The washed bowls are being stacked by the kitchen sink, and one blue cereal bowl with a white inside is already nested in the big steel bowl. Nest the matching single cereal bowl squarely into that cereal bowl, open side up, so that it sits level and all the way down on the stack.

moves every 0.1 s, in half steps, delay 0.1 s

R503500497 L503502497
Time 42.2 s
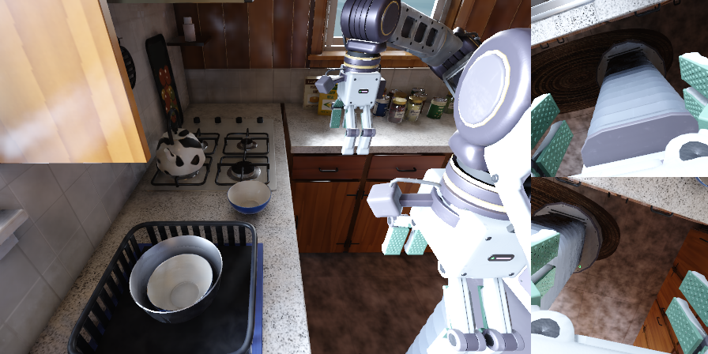C536 R547570380500600500504500600112e628540433 L544574290500600500503500600112e537553197

R496506509500504500500
R487512523498510502500e502504502
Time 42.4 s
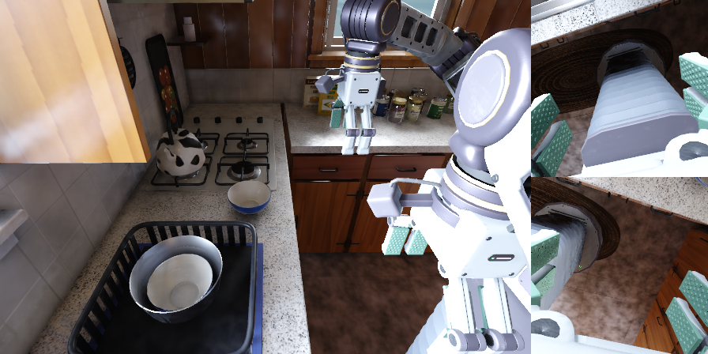C536 R546570380500600500504500600112e628540433 L544574290500600500503500600112e537553197

R475520543497518503500e510502500
R467528563495524503500e509510504
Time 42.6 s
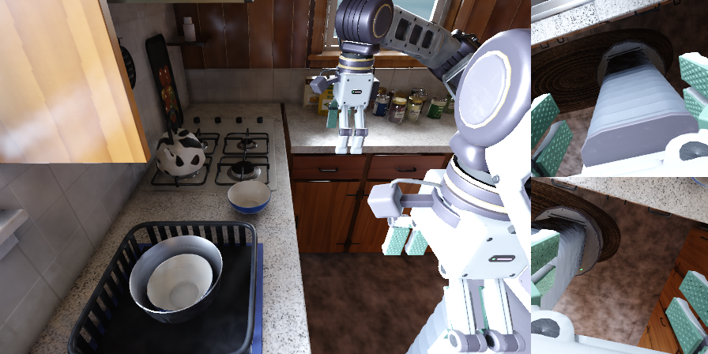C536 R544572383499600499509501600112e628541433 L544574290500600500503500600112e537553197

R463536574495528505500e506526509
R461540581495532505500e504526507 L502500498
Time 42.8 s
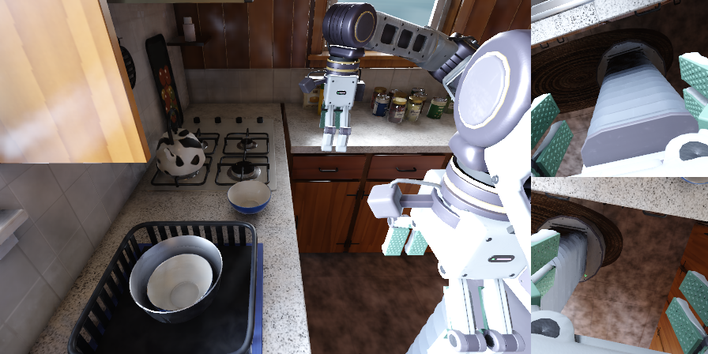C536 R540575391498600496519504598112e629543434 L544573290500600500503500600112e537553197

R461548581495532505500e503518503
R461550581495532505500e502510502
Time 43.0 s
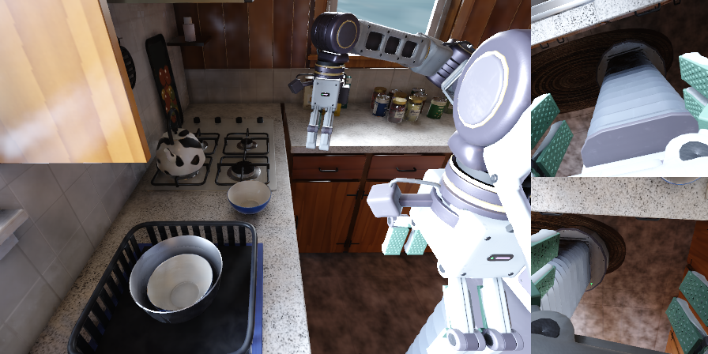C536 R535580401496600494531507595112e630546435 L544574291500600500503500600112e537553197

R462554578495534505460e500504502
R464560576495534505460
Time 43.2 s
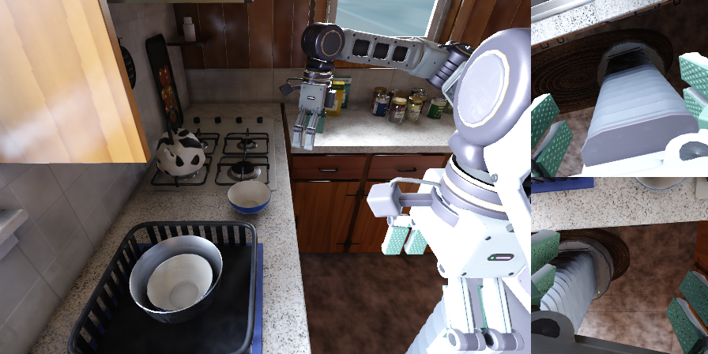C536 R530586410494599492542510590112e631548435 L544574290500600500503500600112e537553197

R465562572495532507460
R466568565495532505460
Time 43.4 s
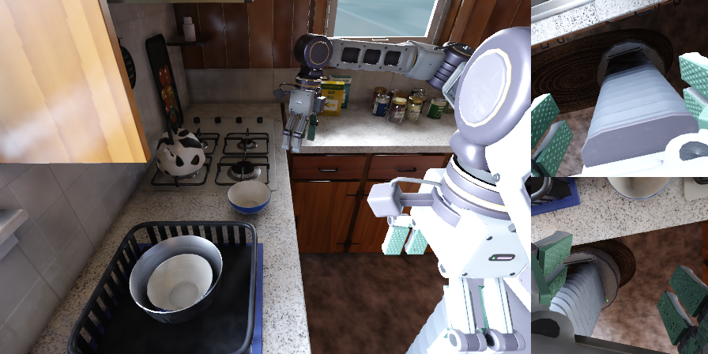C536 R526593418491599490553513584087e631548435 L544573290500600500503500600112e537552197

R464570559495534505469
R465576553495534507500
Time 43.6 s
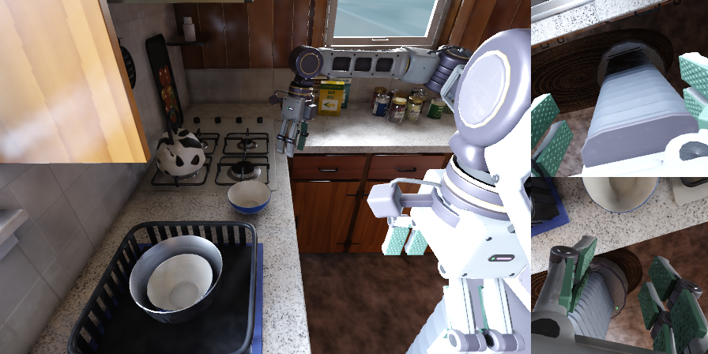C536 R521600425488599489563516576052e630550436 L544574290500600500503500600112e537553197

R468582548495532507500
R468590542495532505500
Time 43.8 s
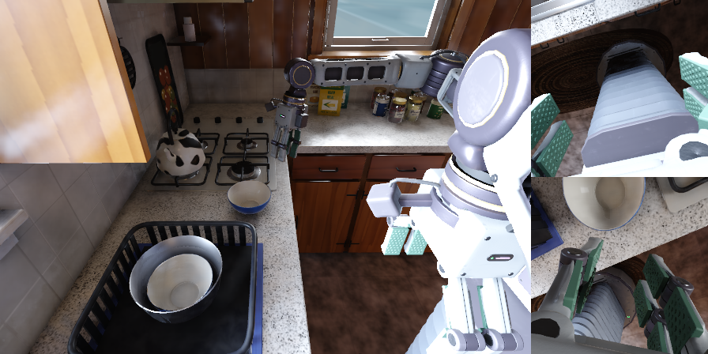C536 R517609432484598489572519567045e628552436 L544574290500600500503500600112e537553197

R472590529495532505500
R475588516495530505500
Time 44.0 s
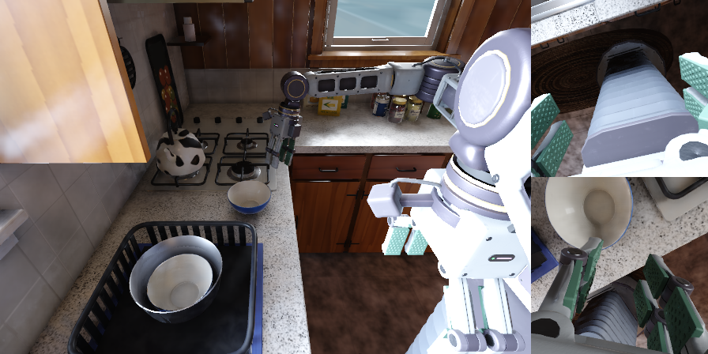C536 R514619436482598488579522557045e626556437 L544573290500600500503500600112e537553196

R481572506497524505500
R487552499499516504500
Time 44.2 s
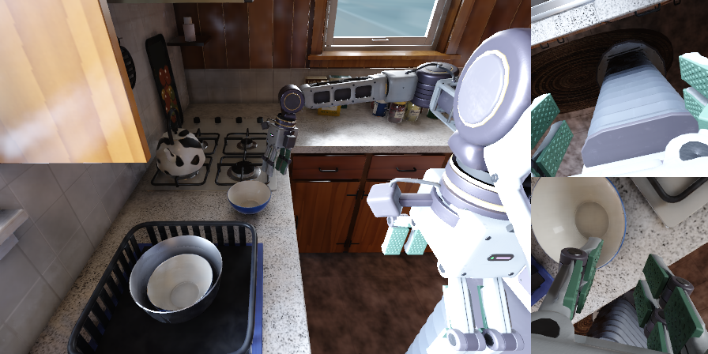C536 R511628438479597488584524548045e624560438 L544574290500600500503500600112e537553196

R495530497498510502500
hold
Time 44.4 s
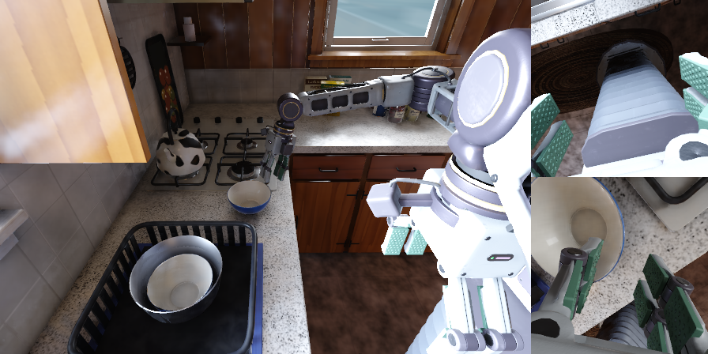C536 R509633438478597489586525544045e623563438 L544574290500600500503500600112e537553196

R502502498500502502500
hold
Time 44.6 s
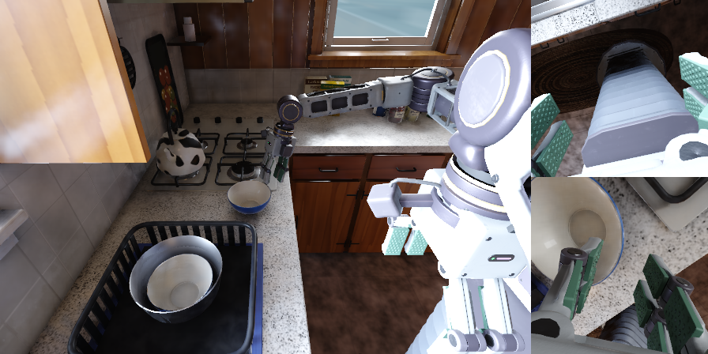C536 R509634438477597489587525543045e622563438 L544573290500600500503500600112e537553196

R503500497
R502506498
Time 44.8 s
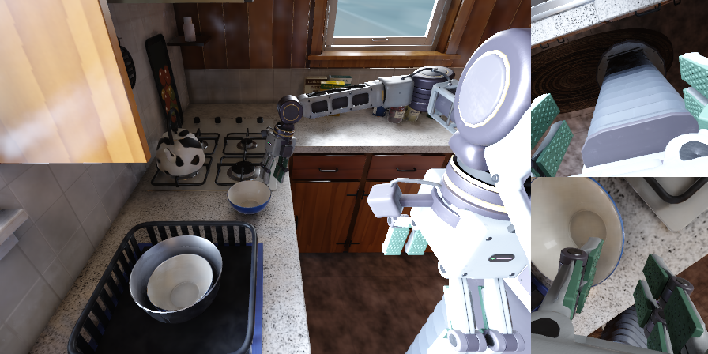C536 R509634438477597489587526542045e622563438 L544573290500600500503500600112e537553196

R495520497
R490530494
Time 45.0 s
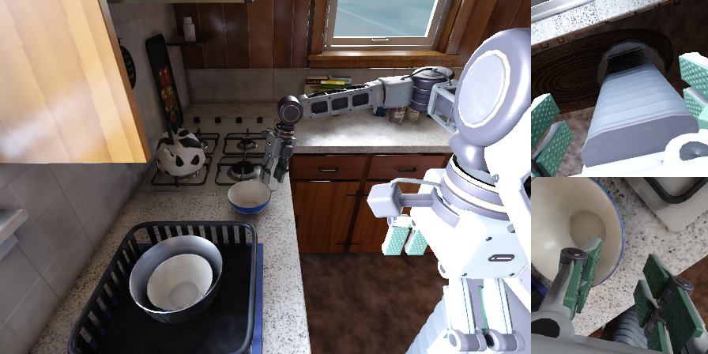C536 R509635438477597489587526542045e622563438 L544573290500600500503500600112e537553196

R490536494
R492534494
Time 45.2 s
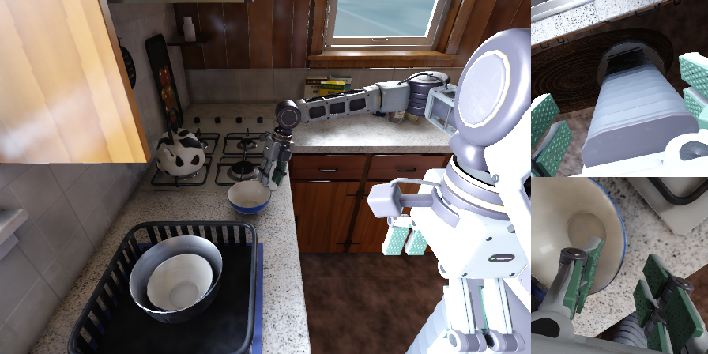C536 R507639437477597489587526542045e621566438 L544574290500600500503500600112e537553196

R497528495
R499520496
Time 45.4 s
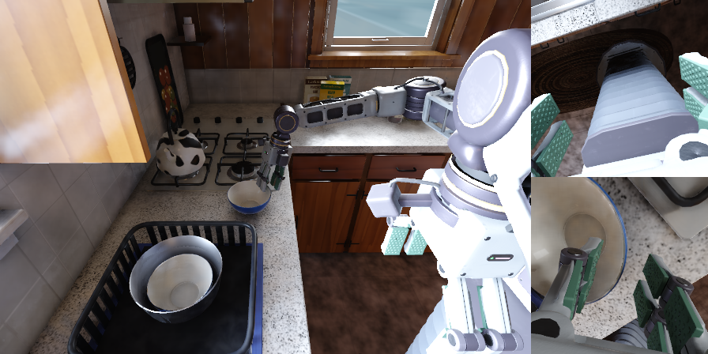C536 R506642437477597489587526542045e620570438 L544574290500600500503500600112e537553197

R502512498
R501508496500500500460
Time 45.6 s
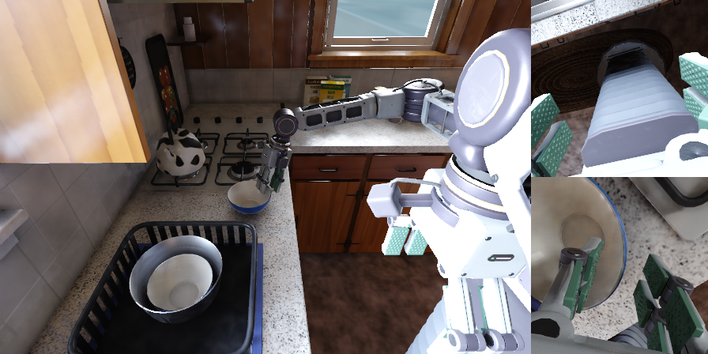C536 R506644437477597489587526542045e619571438 L544574290500600500503500600112e537553197

R501504496500500500460
R502502498500500500460
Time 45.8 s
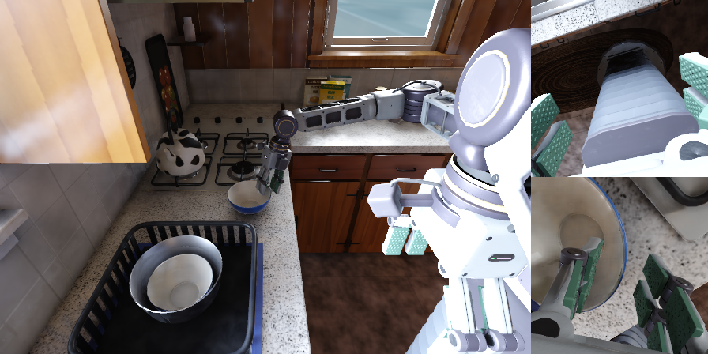C536 R506645437477597489587526542042e619572438 L544573290500600500503500600112e537553197

R502500500500500500465
hold
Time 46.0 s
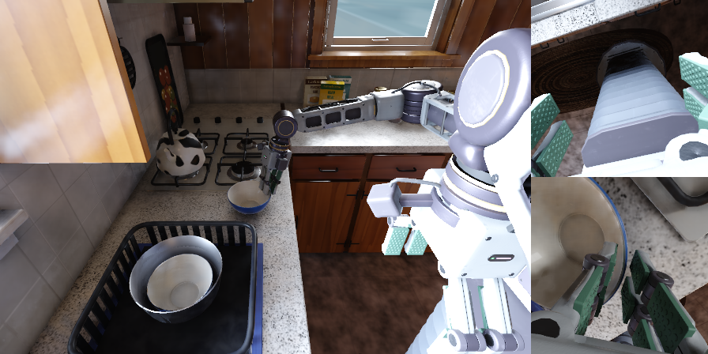C536 R506645437477597488587526542009e619572438 L544574290500600500503500600112e537553197

hold
hold
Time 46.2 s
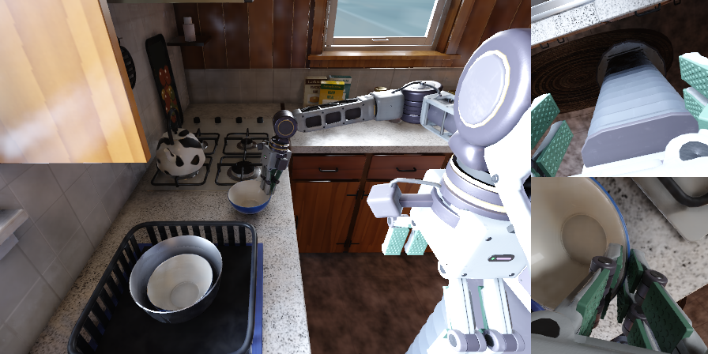C536 R506645437477597488587526543008e619572438 L544574290500600500503500600112e537553196

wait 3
R506500499
R508500498
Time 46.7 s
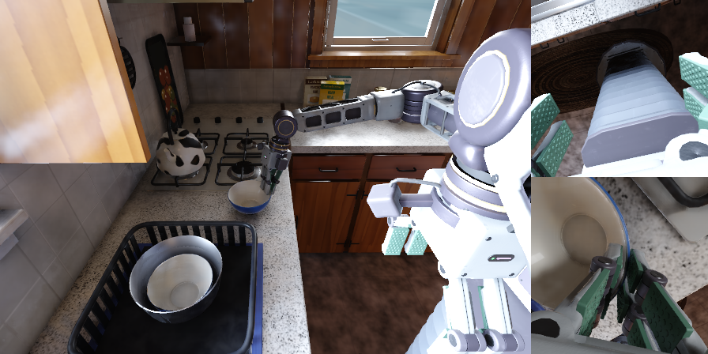C536 R506645437477596488587526543008e619572438 L544574290500600500503500600112e537553197

hold
hold
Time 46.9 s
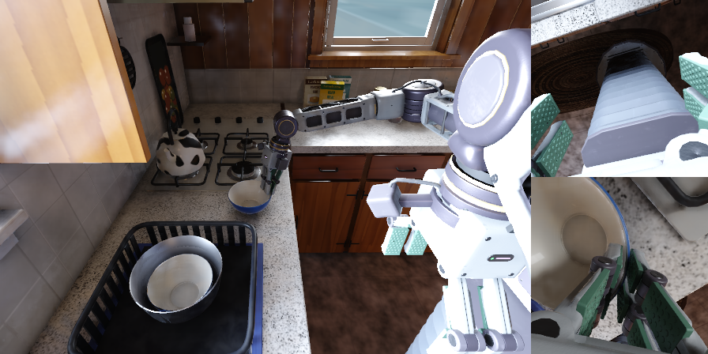C536 R506645437476596488587527542008e619571438 L544574290500600500503500600112e537553197

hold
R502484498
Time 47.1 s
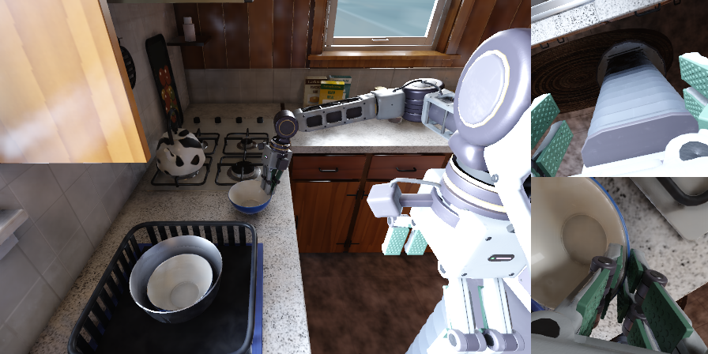C536 R506645437476596488587526542008e619571438 L544574290500600500503500600112e537553197

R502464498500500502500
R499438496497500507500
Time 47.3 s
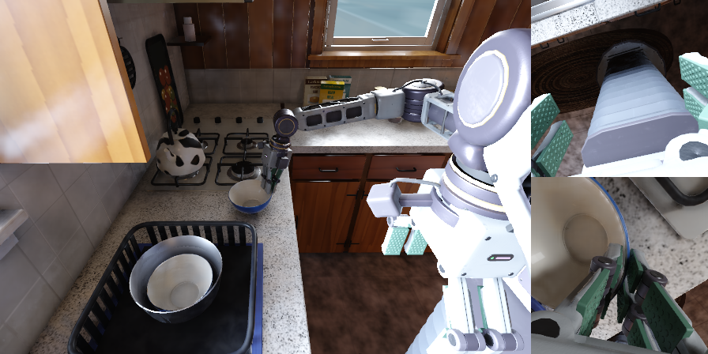C536 R506643437477597489587526542008e619571438 L544574290500600500503500600112e537553197

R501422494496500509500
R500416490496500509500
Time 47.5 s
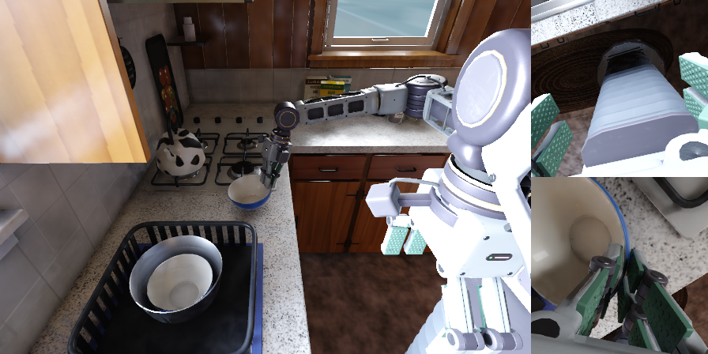C536 R506636437474596488586528542011e620568438 L544574291500600500503500600112e537553197

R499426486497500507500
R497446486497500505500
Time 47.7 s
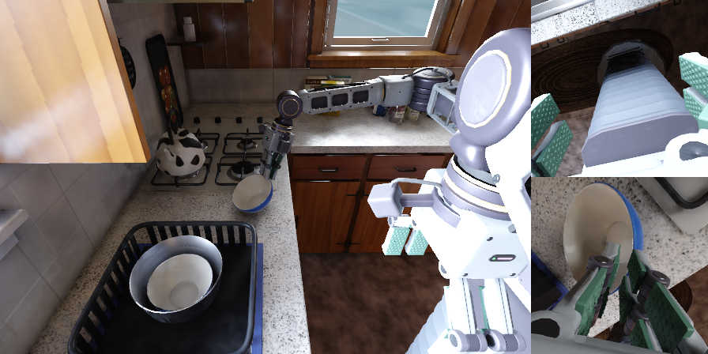C536 R505627436471595486585532542012e622563438 L544573290500600500503500600112e537553196

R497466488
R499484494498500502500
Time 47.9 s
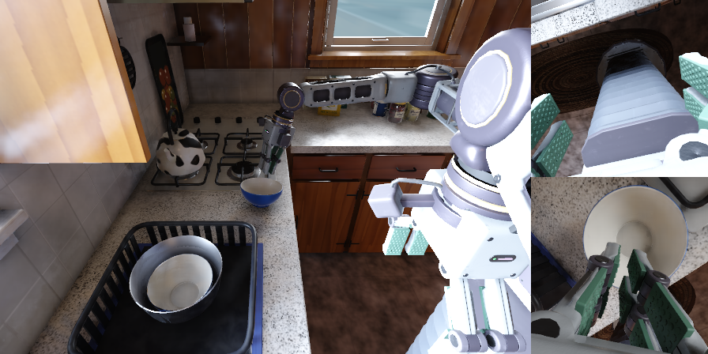C536 R505621434470594485585533541012e623561438 L544573290500600500503500600112e537553196

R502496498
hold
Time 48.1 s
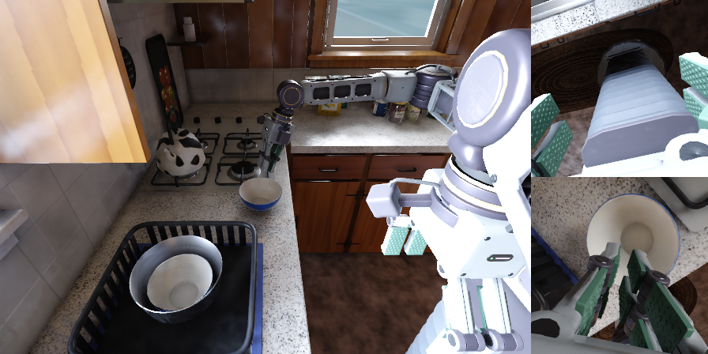C536 R504620434470594485585534541012e623561438 L544574290500600500503500600112e537553197

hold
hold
